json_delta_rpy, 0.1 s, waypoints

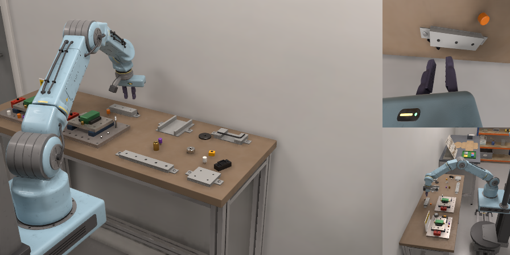R 708 208 80, 18 7 -98, -36 93 0, 21. Base. Camera -610 -850 743, 78 45 -43, 50 -87 0

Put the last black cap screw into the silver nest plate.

{"arm": {"position": {"x": 12.3, "y": -2.2, "z": -7.3}, "rotation": {"roll": -0.1, "pitch": 0.8, "yaw": -0.9}, "grip": 0.34}, "base": {"forward": 0.0, "left": 0.3, "turn_left": 0.0}}
